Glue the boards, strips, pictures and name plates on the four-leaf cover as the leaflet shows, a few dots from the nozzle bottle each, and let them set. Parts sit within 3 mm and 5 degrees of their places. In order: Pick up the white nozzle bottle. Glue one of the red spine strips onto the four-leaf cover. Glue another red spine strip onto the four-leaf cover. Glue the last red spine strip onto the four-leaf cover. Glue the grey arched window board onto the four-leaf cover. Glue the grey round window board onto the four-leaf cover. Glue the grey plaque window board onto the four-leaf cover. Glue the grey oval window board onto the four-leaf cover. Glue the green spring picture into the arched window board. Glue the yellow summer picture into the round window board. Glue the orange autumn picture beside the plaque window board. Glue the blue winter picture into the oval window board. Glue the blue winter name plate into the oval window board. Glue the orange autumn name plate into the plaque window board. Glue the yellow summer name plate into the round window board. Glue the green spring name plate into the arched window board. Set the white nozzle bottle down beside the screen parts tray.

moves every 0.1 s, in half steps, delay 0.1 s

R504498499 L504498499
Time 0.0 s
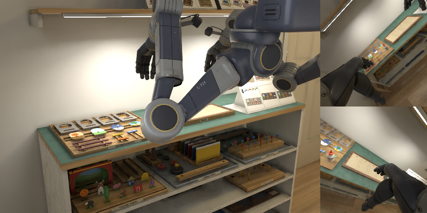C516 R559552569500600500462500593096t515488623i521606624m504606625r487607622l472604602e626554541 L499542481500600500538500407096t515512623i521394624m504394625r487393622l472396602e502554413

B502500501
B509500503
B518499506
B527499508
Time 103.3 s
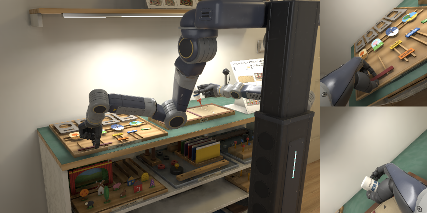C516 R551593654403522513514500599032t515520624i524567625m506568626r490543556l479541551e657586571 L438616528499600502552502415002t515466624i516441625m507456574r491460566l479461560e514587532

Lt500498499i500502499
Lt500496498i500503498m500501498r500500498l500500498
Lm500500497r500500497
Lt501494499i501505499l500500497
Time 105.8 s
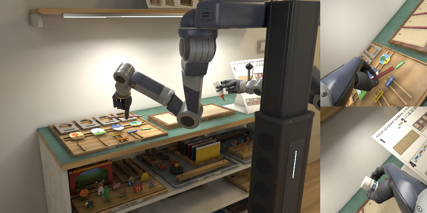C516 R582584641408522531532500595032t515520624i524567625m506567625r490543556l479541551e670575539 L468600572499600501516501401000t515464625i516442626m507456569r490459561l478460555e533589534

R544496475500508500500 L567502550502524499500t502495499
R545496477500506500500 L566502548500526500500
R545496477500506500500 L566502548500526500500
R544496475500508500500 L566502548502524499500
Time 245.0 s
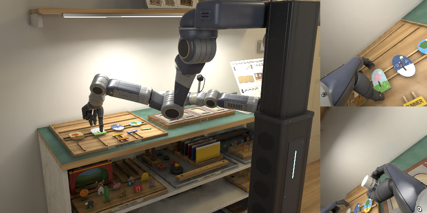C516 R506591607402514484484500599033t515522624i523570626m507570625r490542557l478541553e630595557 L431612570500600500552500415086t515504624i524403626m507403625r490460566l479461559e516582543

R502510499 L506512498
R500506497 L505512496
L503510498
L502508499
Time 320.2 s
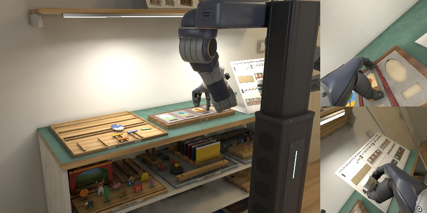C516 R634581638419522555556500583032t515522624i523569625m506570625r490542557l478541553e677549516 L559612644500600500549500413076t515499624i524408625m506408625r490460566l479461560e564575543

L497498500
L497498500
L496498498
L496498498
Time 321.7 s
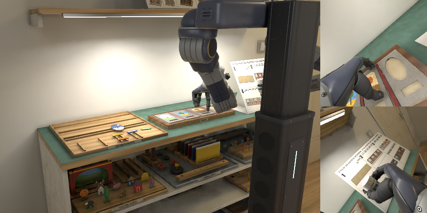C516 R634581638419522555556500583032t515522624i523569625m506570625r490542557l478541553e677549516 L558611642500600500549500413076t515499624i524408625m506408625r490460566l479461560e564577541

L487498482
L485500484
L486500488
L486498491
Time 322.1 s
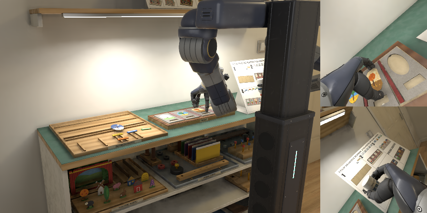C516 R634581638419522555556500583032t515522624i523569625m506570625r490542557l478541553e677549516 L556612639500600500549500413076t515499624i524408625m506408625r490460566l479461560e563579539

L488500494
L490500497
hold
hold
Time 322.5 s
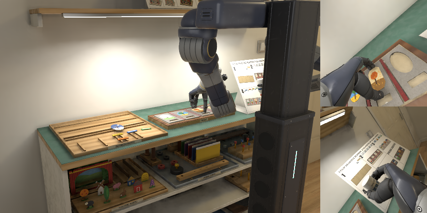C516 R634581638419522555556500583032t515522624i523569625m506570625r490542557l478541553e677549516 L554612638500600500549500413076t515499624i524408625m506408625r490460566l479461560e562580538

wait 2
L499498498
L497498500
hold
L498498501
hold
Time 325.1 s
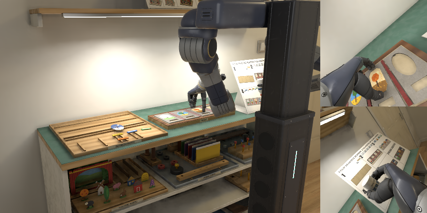C516 R634581638419522555556500583032t515522624i523569625m506570625r490542557l478541553e677549516 L552612640500600500549500413076t515499624i524408625m506408625r490460566l479461560e562579540

hold
hold
L499498498
L496498498
L496500498
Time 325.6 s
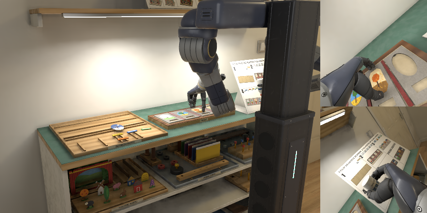C516 R634581638419522555556500583032t515522624i523569625m506570625r490542557l478541553e677549516 L552612640500600500549500413076t515499624i524408625m506408625r490460566l479461560e562579540

L497500500
hold
hold
hold
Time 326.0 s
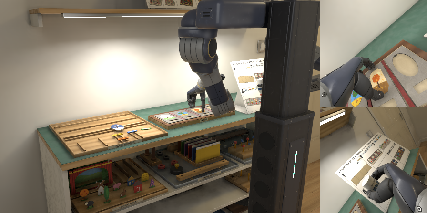C516 R634581638419522555556500583032t515522624i523569625m506570625r490542557l478541553e677549516 L552612640500600500549500413076t515499624i524408625m506408625r490460566l479461560e562579540

L500492497
L500488497
hold
hold
hold
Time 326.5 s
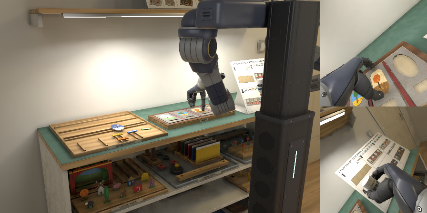C516 R634581638419522555556500583032t515522624i523569625m506570625r490542557l478541553e677549516 L552610640500600500549500413076t515499624i524408625m506408625r490460566l479461560e562578541

Lt500492500i500509500m500509500
L497498500t500488500i500513500m500512500
L498498501t500488500i500513500m500512500
L498498501t500489500i500512500m500512500
Lt500490500i500512500m500512500
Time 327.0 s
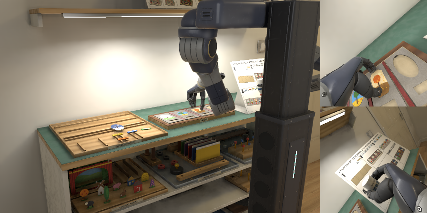C516 R634581638419522555556500583032t515522624i523569625m506570625r490542557l478541553e677549516 L552610641500600500549500413049t515486624i524422625m506421625r490460566l479461560e562578541

L499500498t500491500i500512500m500512500
Lt500491500i500512500m500512500
L498502497t500490500i500505500m500505500
Lt500490500i500504500m500505500
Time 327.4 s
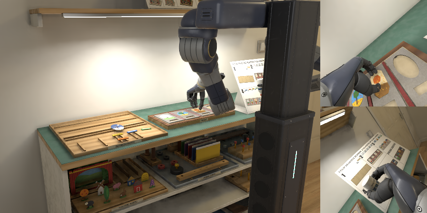C516 R634581638419522555556500583032t515522624i523569625m506570625r490542557l478541553e677549516 L551611641500600500549500413024t515475625i524436625m506435625r490460566l479461560e562578541

L500502497t500498499i500502499r500500499
L500502497t500496498i499505499m500505499r500500497l500499498
Lt500499500i500501500m501500500r500499500l500499500
Lt500494499i500501500m500501499r500500499l500499499
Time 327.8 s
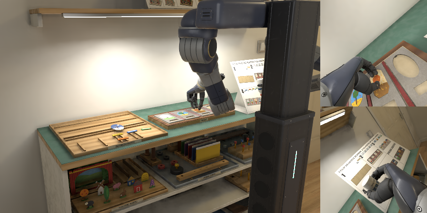C516 R634581638419522555556500583032t515522624i523569625m506570625r490542557l478541553e677549516 L551611641500600500549500413015t515470623i523440625m506439625r490460564l479461558e562578541

Lt500494499i500501500m500501499r500500497l500500498
Lt500501500i500499500m500500501r500500501l500500501
Lt500499500i500501500m500502500r500500501l500500501
L499500498t500505502i500498501m500498501r500500503l500500502
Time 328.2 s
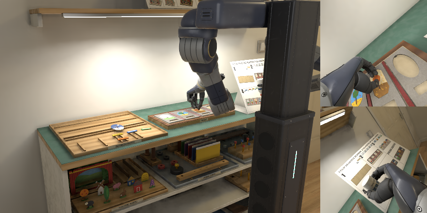C516 R634581638419522555556500583032t515522624i523569625m506570625r490542557l478541553e677549516 L551611641500600500549500413013t515467623i523439625m506439625r490460565l479461559e562578541

L499502498t500498500i500501500m500501499r500500501
L500504497t500501501i500499501m500498501
Li500499500m500499500
L500502497
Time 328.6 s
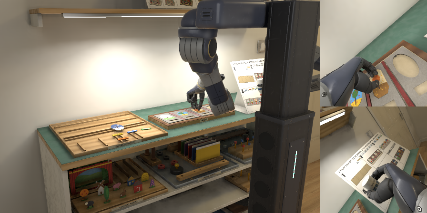C516 R634581638419522555556500583032t515522624i523569625m506570625r490542557l478541553e677549516 L551612641500600500549500413014t515467624i523439625m506438625r490460566l479461559e562578541

L499504498t500502500
hold
Lt500502500
hold
Lt500502501
hold
L499498498
L500496497
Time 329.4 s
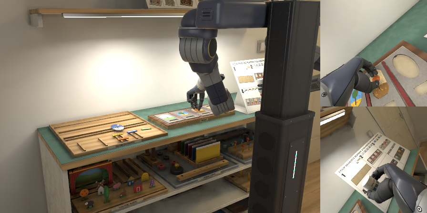C516 R634581638419522555556500583032t515522624i523569625m506570625r490542557l478541553e677549516 L551612641500600500549500413015t515468624i523438625m506438625r490460566l479461559e562578541

L499494496t500502500
L499494496t500501500
Lt500499500
hold
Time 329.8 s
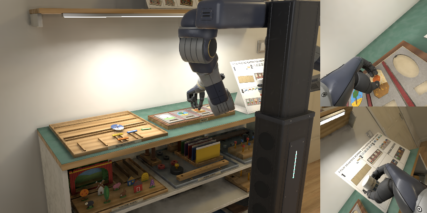C516 R634581638419522555556500583032t515522624i523569625m506570625r490542557l478541553e677549516 L551611641500600500549500413017t515469625i523438625m506438625r490460566l479461559e562578541

hold
L495484496t500508499i500491500m500491500
L486472491t500517499i500483500m500483500
L465472479t500524500i500476500m500477500
L446480468500498500500t500527500i500474500m500474500
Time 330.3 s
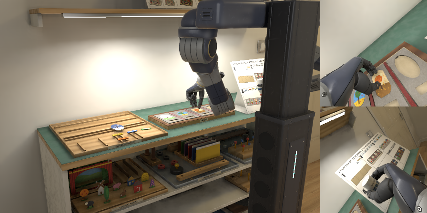C516 R634581638419522555556500583032t515522624i523569625m506570625r490542557l478541553e677549516 L549608640500600500549500413038t515479624i524426626m506426625r490460566l479461559e561579540

L433486463t500520500i500481500m500479500
R498498497 L427492459500498500500t500513500i500488500
R489498498500498500500 L427494459500498500500m500495500
R477500502 L430494460500498500500
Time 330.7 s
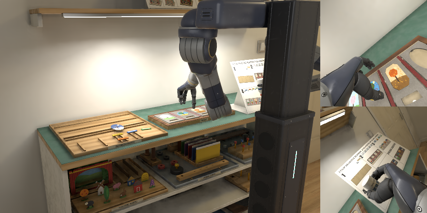C516 R634581638419522555556500583032t515522624i523569625m506570625r490542557l478541553e677550517 L535605632500600500551501414086t515503625i524402626m506402625r490460566l479461559e556583536

R464500505501496502500 L431492457500496500500e486512485
R455500506501494502500 L431492457
R449502505501492502500 L431494457
R446502505501492502500 L431498457
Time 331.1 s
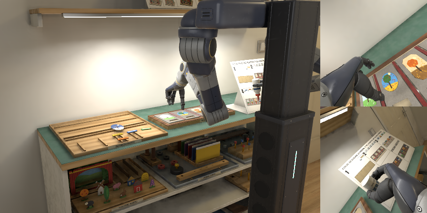C516 R627582640418521553554501584032t515522624i523569625m506570625r490542557l478541553e676554519 L521604624500600501552501415088t515505625i524402626m506402625r490460566l479461559e554586533

R448500506501492502500 L432500456
R448502506501492502500 L432500456
R446502505501492502500 L429500455
R448502506501492502500 L428500456
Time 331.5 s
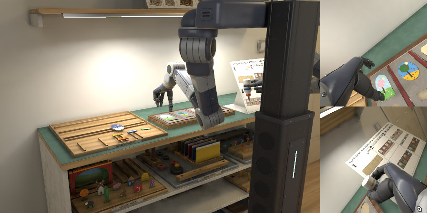C516 R615582641414520547548501587032t515522624i523569625m506570625r490542557l478541553e675560524 L506604615500600500552501415088t515505625i524402626m506402625r490460566l479461559e548589530

R448502506501492502500 L428500456
R448504506501494502500 L429500455e486500505
R448502506501494502500 L432498456
R449504508501494502500 L432498456
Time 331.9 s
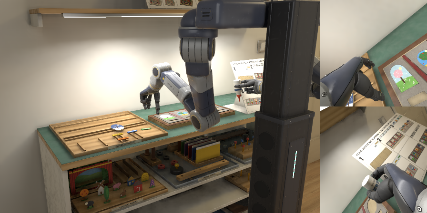C516 R602583644411518542543501590032t515522624i523569625m506570625r490542557l478541553e671570531 L488604605500600500552500415088t515505625i524402626m506402625r490460566l479461559e543590530

R450506513501494502500 L429500455
R451508514501494502500 L431500457
R449508515501494502500 L431502457
R449510515501494502500 L431506457
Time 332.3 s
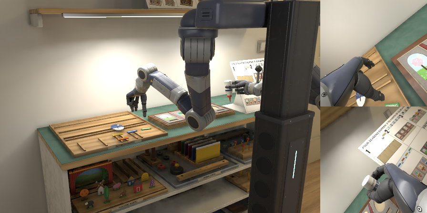C516 R590585647409516538538500592032t515522624i523569625m506570625r490542557l478541553e666577538 L473604596500600500552500415088t515505625i524402626m506402625r490460566l479461559e538589533

R451510514501494502500 L432508456
R452510513501496502500 L435512456e474492522
R456512511501496502500 L440514460
R464514509501496502500 L449516465
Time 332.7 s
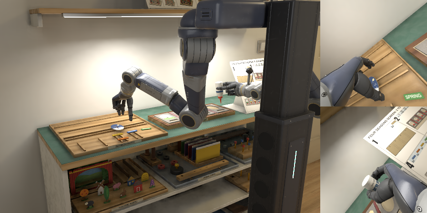C516 R579588650407514534535500594032t515522624i523569625m506570625r490542557l478541553e660584544 L458606586500600500552500415088t515505625i524402626m506402625r490460566l479461559e532588537

R481518504 L465518476
R493518500 L482520486
L495512494
hold
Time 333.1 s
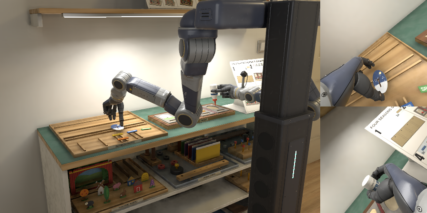C516 R575591652407514533533500594032t515522624i523569625m506570625r490542557l478541553e657585545 L452610582500600500552500415088t515505625i524402626m506402625r490460566l479461559e530588537

hold
R500500497
hold
hold
hold
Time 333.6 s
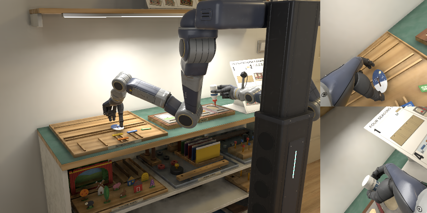C516 R575592651407514533534500594032t515522624i523569625m506570625r490542557l478541553e657586545 L451611582500600500552500415088t515505625i524402626m506402625r490460566l479461559e530588536

hold
L500502497
L502504496
L505508496
L505510496
R503500498 L502512496
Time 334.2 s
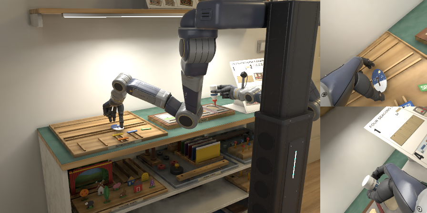C516 R575592651407514533533500594032t515522624i523569625m506570625r490542557l478541553e657586545 L452612582500600500552500415088t515505625i524402626m506402625r490460566l479461559e531589535

R503504498 L502514496
R503508498 L503512498
R503508498 L502510499
R502506499 L500508500
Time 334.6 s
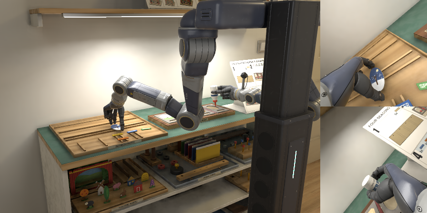C516 R576593651407514533533500594032t515522624i523569625m506570625r490542557l478541553e657585545 L452615582500600500552500415088t515505625i524402626m506402625r490460566l479461559e531589533

R500506497 L500506500
R500502497 L500502497
hold
hold
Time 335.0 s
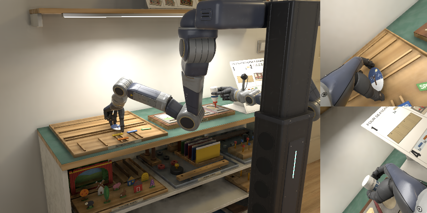C516 R576594651407514533533500594032t515522624i523569625m506570625r490542557l478541553e657585545 L452616582500600500552500415088t515505625i524402626m506402625r490460566l479461559e531590533

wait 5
R500500497
R500502497
R499502498
hold
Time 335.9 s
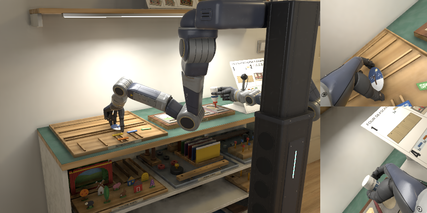C516 R576595651407514533533500594032t515522624i523569625m506570625r490542557l478541553e657585545 L452616582500600500552500415088t515505625i524402626m506402625r490460566l479461559e531590533

hold
hold
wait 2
R502492496
R499486496
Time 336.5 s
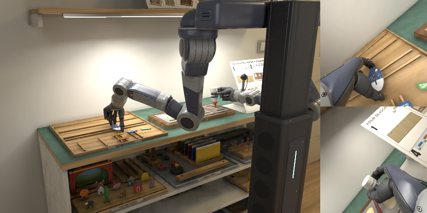C516 R576595651407514533533500594032t515522624i523569625m506570625r490542557l478541553e657586545 L452616582500600500552501415088t515505625i524402626m506402625r490460566l479461559e531590533

R490486490
R482490486
R478498484
R481506484
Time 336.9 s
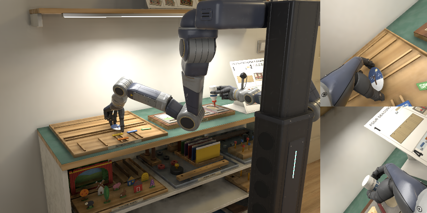C516 R573592649407514533534500594032t515522624i523569625m506570625r490542557l478541553e654587543 L452616582500600500552500415088t515505625i524402626m506402625r490460566l479461559e531590533

R490510490
R498510497
hold
R500500497
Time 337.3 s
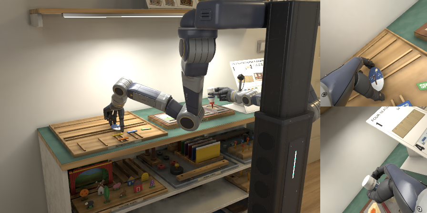C516 R571595648407514533534500594032t515522624i523569625m506570625r490542557l478541553e652587542 L452616582500600500552500415088t515505625i524402626m506402625r490460566l479461559e531590533

hold
hold
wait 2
R502498499
R502492499
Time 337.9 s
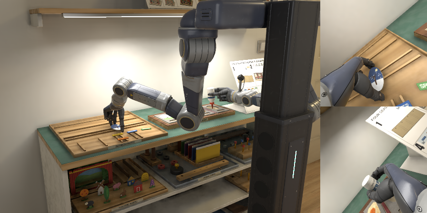C516 R571595648407514533533500594032t515522624i523569625m506570625r490542557l478541553e652587541 L452616582500600500552500415088t515505625i524402626m506402625r490460566l479461559e531590533

R500486500
R497486510
R494490519
R493494528
